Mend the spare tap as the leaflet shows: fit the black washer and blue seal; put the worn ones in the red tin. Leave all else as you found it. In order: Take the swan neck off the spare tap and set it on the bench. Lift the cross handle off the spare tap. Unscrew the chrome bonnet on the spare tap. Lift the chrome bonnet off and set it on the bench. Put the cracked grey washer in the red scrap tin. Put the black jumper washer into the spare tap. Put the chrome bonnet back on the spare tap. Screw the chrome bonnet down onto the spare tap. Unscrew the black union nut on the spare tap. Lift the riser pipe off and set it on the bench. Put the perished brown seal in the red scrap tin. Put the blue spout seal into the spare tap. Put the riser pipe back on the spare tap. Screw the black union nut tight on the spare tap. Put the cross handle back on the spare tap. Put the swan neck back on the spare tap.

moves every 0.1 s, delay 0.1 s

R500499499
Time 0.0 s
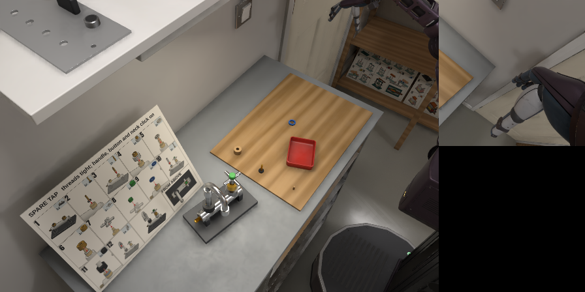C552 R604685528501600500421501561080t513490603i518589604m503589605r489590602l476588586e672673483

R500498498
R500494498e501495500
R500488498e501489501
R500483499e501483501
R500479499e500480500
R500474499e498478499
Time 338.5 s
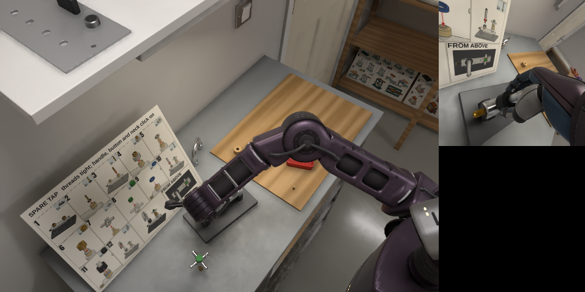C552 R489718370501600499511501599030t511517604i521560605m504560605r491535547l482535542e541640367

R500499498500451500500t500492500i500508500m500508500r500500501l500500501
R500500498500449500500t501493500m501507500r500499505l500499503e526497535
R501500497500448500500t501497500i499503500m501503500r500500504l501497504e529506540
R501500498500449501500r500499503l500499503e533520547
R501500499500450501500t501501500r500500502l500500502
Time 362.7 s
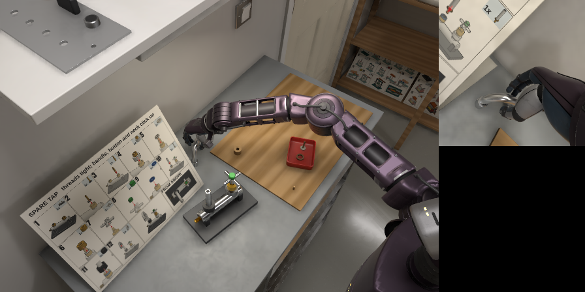C552 R477725427501600500414501551028t513519604i520560605m505560605r492534555l482533550e561663400

R500500499t500504500i500496500m500495500
R499501499
R499502499t500504500i500496500m500495500
Rt500504500i500496500m500495500
Ri500496500m500495500
Rt500503500i500496500m500495500
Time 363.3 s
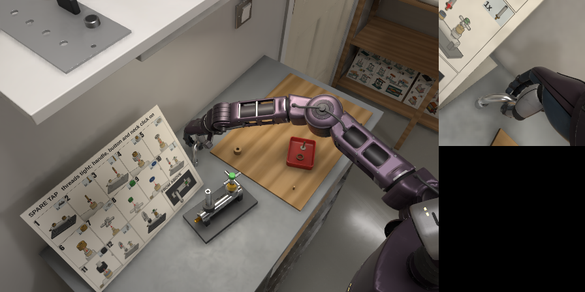C552 R477726427501600500414501551018t513523604i520555605m505554605r492534556l482532550e561664400

Rt500504500i500496500m500495500
Ri500496500m500500499
Rt500499500i500495500m500501499
R500496499i500495500
R500493499i500495500
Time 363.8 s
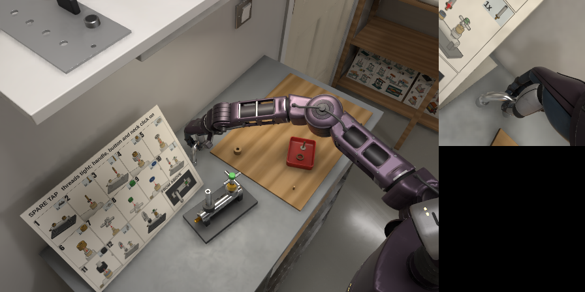C552 R477726427501600500414501551011t513526605i520549605m505551605r492534556l482532550e561664400

R500490499t500502500i500498500
R501489498t500508498i500499499m500498499r500500499l500501499
R501492498t501513497i499498499m500496499r500500497l501500498
Rt501510497i499497498l501500498
R500498499i499495498m500495499r500500497l501500498
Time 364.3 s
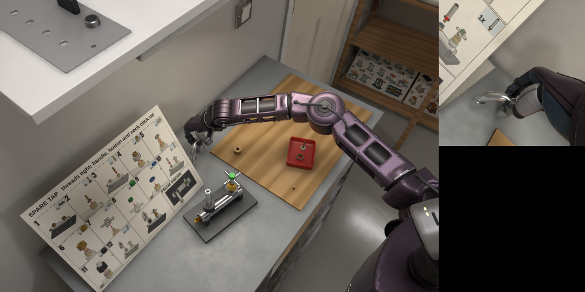C552 R477722427501600500414501551009t513527604i520547606m505551605r492534554l482533549e561662400

Ri499494498l501500498
R501496497r500500498
R507486489501496500500m499496498r500500498l500500498
R514473481501492500500
R519464473500489500500r500500498l500500498e526469509
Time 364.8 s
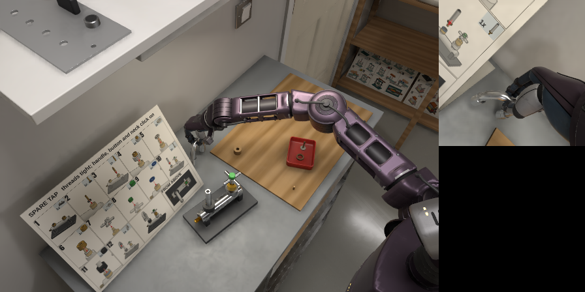C552 R478720425501600500413500549008t513527604i520546605m505550605r492533551l483533546e563660401

R519459468500487500500
R515457464500485499500
R510456460499484499500r500501499l500501499
R505458457499484499500
R502461455500483499500
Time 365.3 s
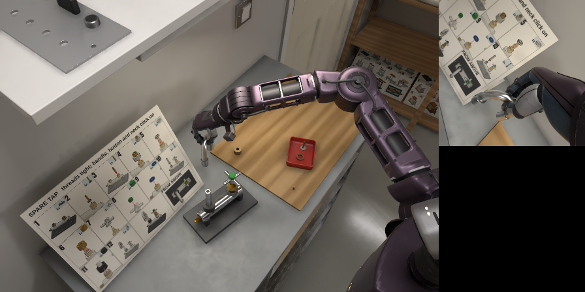C552 R486699409500600501404500527008t513527604i520546605m505550605r492534549l482533544e575645404

R500465451500483499500r499501499l500501499
R499470448499482499500
R501475446499481500500
R503482447500481500500e495489492
R504489447500482500500t500508498r500501499
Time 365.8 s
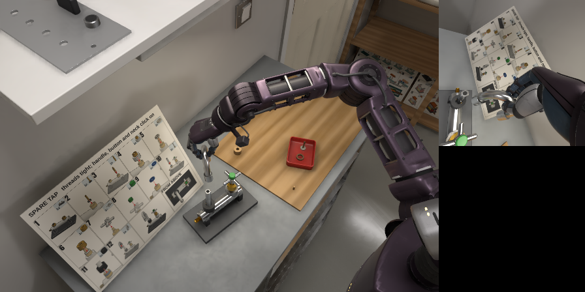C552 R486682384500600501400500495008t513528604i520546605m505550605r491535548l482535543e575638401

R504497450500483500500
R503505465500488500500
R502509484499494499500
R502507495
R501503498
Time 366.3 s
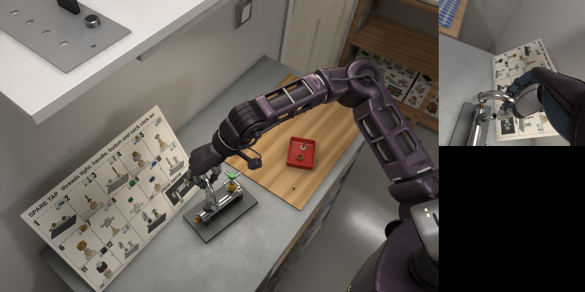C552 R488682364500600502404501471008t513527604i520546605m505550605r491536547l482535543e572636398

hold
R500499498
hold
R501500498
R502501498500499500500
R502502497
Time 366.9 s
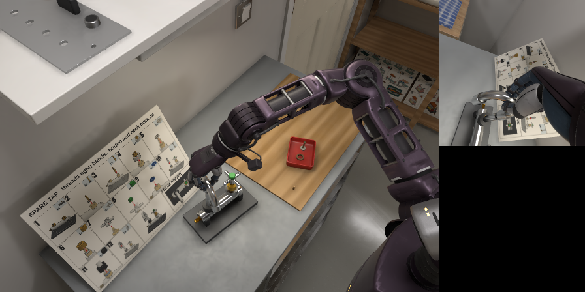C552 R488683364501600501404501471008t513527604i520546605m505550605r491536547l482535543e572637398

R501502497
R501502497
R502501498
R502500498
R502500497
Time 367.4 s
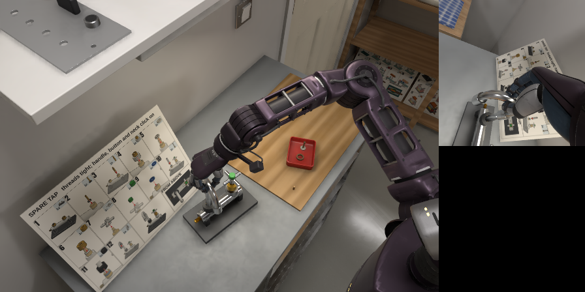C552 R489684363501600501405501470008t513527604i520546605m505550605r491536547l482535543e572637399

hold
R501501497501500501500
R501502496502500503500
R502502496503500504500
R502500497503500503500
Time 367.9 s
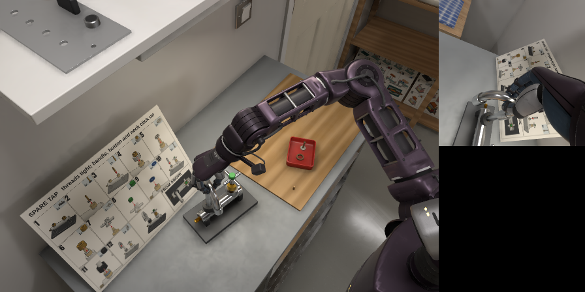C552 R490685362499600502405499470008t513528604i520546605m505550605r491536547l482535543e573637399

hold
R500500498500500500500
R500500498
R500499498
R499496499499500499500
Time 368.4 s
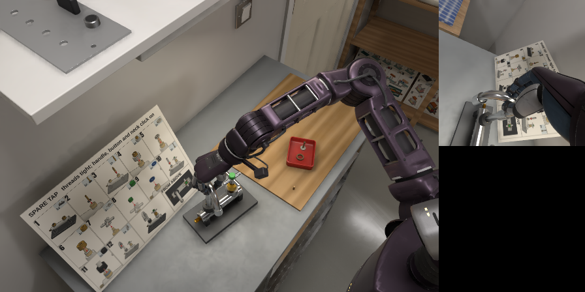C552 R490685362496600504405498470008t513528604i520546605m505550605r491536547l482535543e574636399

R497493500498500498500
R496492501498500497500
R496492501498500497500
R497494500
R499497499
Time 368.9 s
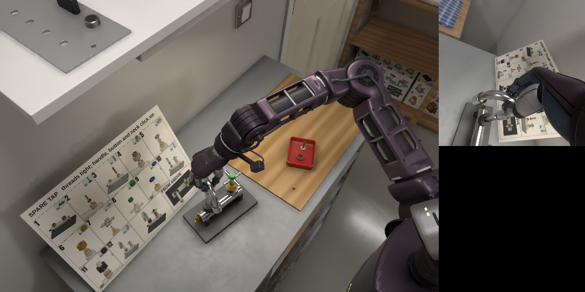C552 R489682363500600501405500470008t513528604i520546605m505550605r491536547l482535543e572637399

R501499499500500500500
hold
hold
R501501498
R501503498
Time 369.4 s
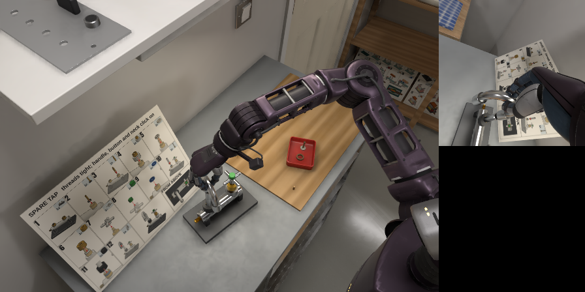C552 R489682363500600500405501470008t513528604i520546605m505550605r491536547l482535543e572637399

R501504498e500498499
R501503498
R501502498
R502501498
R502501497
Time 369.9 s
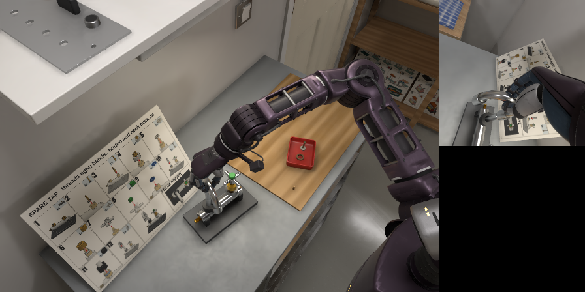C552 R489684363500600500405501470008t513528604i520546605m505550605r491536547l482535543e572636399

R502500497
R501501497
R501501497501500501500
R502502497503500502500
R503502497504500504500
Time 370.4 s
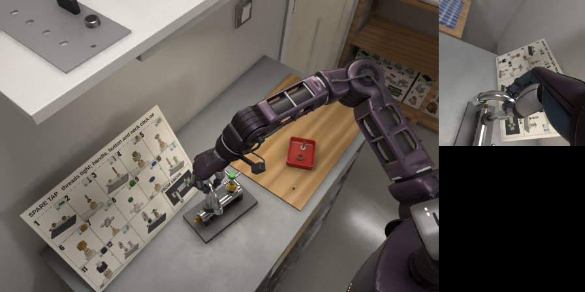C552 R490684363500600501405500470008t513528604i520546605m505550605r491536547l482535543e573636399

R503502497
hold
R500499498
hold
hold
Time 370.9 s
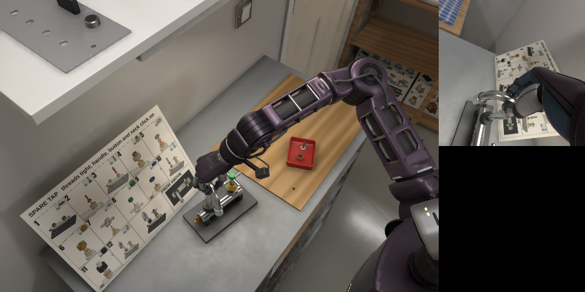C552 R491685362496600504405498470008t513528604i520546605m505550605r491536547l482535543e574635399

hold
hold
Rt500507498i499494497
hold
hold
R501501497502500502500
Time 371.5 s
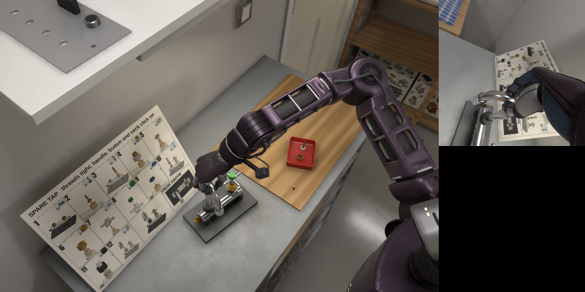C552 R491685362496600504405498470007t512527604i520545604m505550605r491536547l482535543e574635399

R502503496503500504500
R502505497503500503500
R502506497502500502500
hold
R501501498
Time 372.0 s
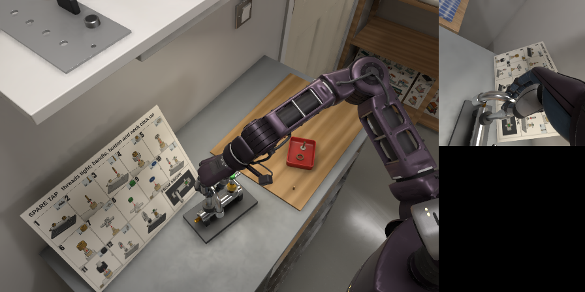C552 R491688362492599508405495470007t512528604i520545604m505549604r491536547l482535543e575635399

hold
Rt502508499i499496499
Rt501506499i499497499
Rt500502500i500499500m500499500
Rt499499499i500500499m500501500
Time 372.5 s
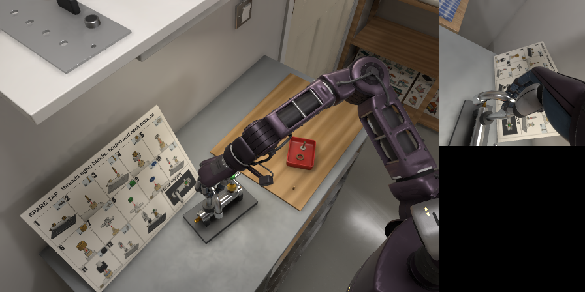C552 R491688362492599508405495470007t512527605i520546605m505549605r491536547l482535543e575635399

Rt500497500i500503500m500503500
Rt500495500i500505500m500505500
Rt500485500i500519500m500514500r500500503l500500502
Rt500484499i500521499r500499503l500499503
Rt500492499i500512500r500498506l500500504
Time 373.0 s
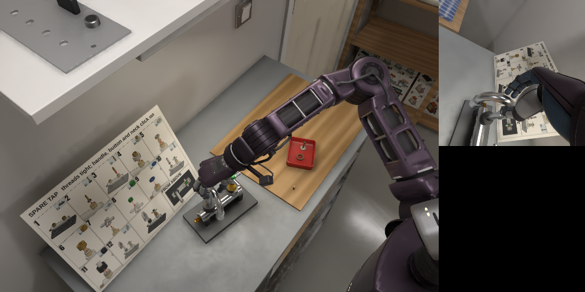C552 R491688362492599508405494470029t512517605i520558605m505560605r492535548l482535544e575635399

Rt501500500r500500503l500499504
Ri500498501r500500503l500500502
Rl500500501
Rr500500502l500500501
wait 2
R499501499500501500500r500499501l501500501
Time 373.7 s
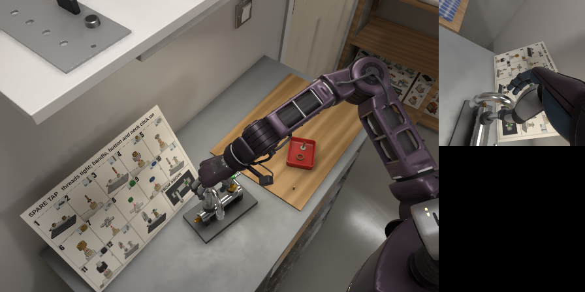C552 R491688362492599508405495470038t513514604i520565605m505565605r492534554l481534549e575635399

R498505502498507498500
R497509505496512496500
R497511507496512496500l500499500
R496512508496510497500
R496513508497507498500e497503500
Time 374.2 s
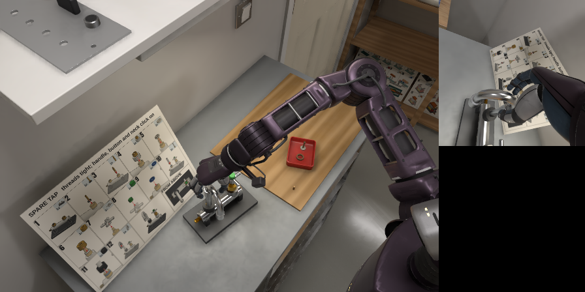C552 R490692364497600503401498485038t513514604i520565605m505565605r492534555l482533550e573636399

R497514509499505498500
R497514510499504499500
R497513510499504499500
R498508506
hold
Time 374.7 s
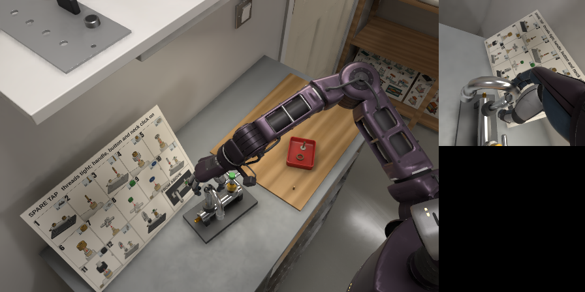C552 R489699370501600500400501493038t513514604i520565605m505565605r492533555l482533550e572639400

hold
hold
hold
Rt500505500i500495500m500496501
R498500498
Ri500494500m500495500
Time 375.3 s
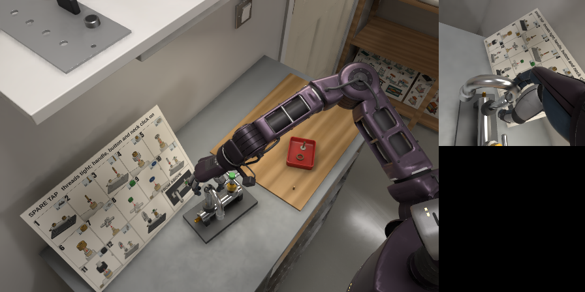C552 R489699370500600500400500493036t513515604i520564605m505564605r492533555l482533550e572639400

Rt500504500i500494500m500494500
Rt500504500i500494500m500494500
Rt500504500i500494500m500495500
Rt499504500i500494500m501494500
R500499498500499500500t499504500i500494500m501495500
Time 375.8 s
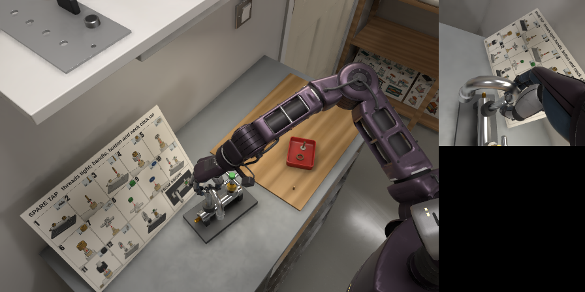C552 R488699370500600500400500493020t513521604i520554606m505555606r492533555l482533550e571639400

R500499498500493500500t499500500i499499500m500494500
R500500499500486500500t501506498i499496498m500497498
R500500499500483500500t502518494i498491496m499493495r500501498l501500499
R501500498500483500500t503528489i498486495m499489494r500500497l501500498
R500501498500489500500t503529488i497485494m499488494
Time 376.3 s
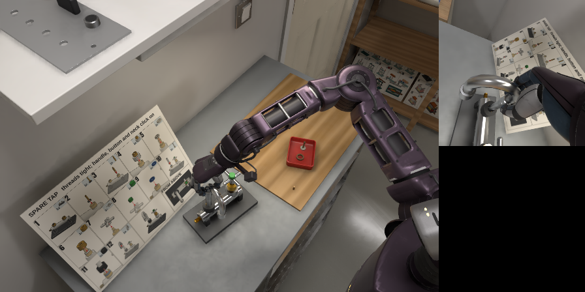C552 R488699370500600500403501477015t513523604i520551605m505551605r492534555l482533549e572643401

R500503499t502528488i497484494r500500498l501500498
R500504498m500487494r500500498l500500498
R500505498t502527489r500500498
Rr500500498l500500498
hold
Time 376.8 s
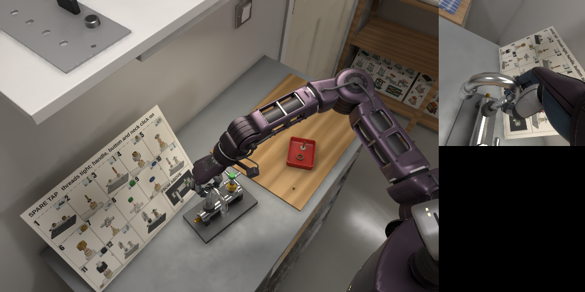C552 R488700370500600500405500468013t513525604i521551605m505551605r492533551l482533546e572646402

R500502498r500500498l500501498
R500500498
R500498498
R500497498r500501499l500501499
R500497498
hold
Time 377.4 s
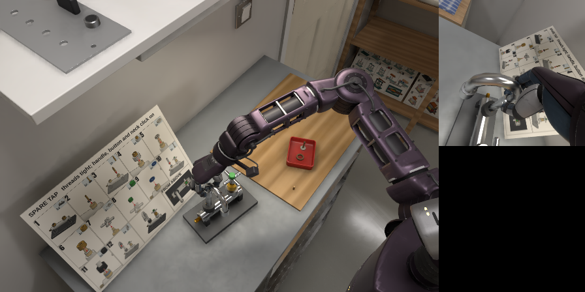C552 R488700370501600500405501468014t513525604i521551606m505551605r492534548l482534543e572646402

hold
Rr499501499
hold
R500496497
R500495497
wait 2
R500497497t501516495i498491497m499493497
R500498498t500502500i500499500m500499500
Rt500498500i500502500m500502500
